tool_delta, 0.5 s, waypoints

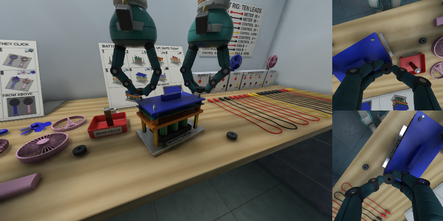R 91 64 283, 0 100 0, -90 0 43, 15, tips 0 -16 145, 12 17 146, -12 15 146. L -64 64 264, 0 100 0, -100 0 -6, 15, tips 0 16 144, 12 -17 146, -12 -16 146. Head -6 25. Camera 201, 0 42 91, 100 0 0

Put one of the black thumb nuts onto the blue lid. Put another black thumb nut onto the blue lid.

R500500513500500500485t500510496i500490496m500494498 L501500512500500500485t500491496i500507497m500508497
